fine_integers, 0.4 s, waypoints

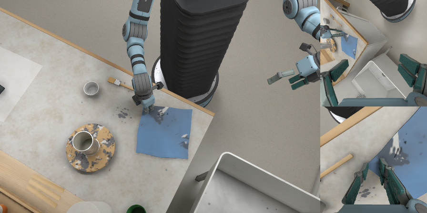R 407 -376 921, 2 1 -100, 96 29 2, 28. L 539 98 1136, -5 -50 -87, 9 86 -50, 120. Camera 800 -428 1998, -33 10 -94, 28 96 0
40748,-37635,92126,18676,25064,282,2788,53912,9767,113634,-1597,-30075,8043,12000

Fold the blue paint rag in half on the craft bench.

41057,-37607,91870,18657,25076,226,1788,53988,9706,113541,-1533,-30137,7815,12000
